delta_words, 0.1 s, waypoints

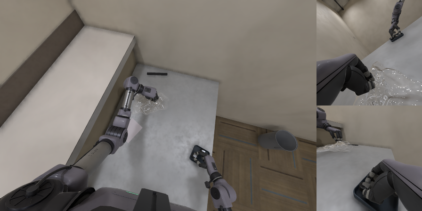R 254 785 -62, -50 83 26, 27 -14 95, 14, tips 15 30 124, 22 62 125, 5 57 125, -12 43 56, -28 40 51. L -24 726 321, 33 94 -8, -92 34 20, 0, tips 15 -35 124, 21 -49 125, 5 -46 125, -12 -43 56, -28 -40 51. Base. Camera 810, 0 93 36, 100 0 0

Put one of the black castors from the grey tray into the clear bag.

R down 1 tipnear 1 close 14t499514496i499493498m500490495r500499500l500500500 L right 0t502482493i499509496m500507496r500500500l500501501 B501499500
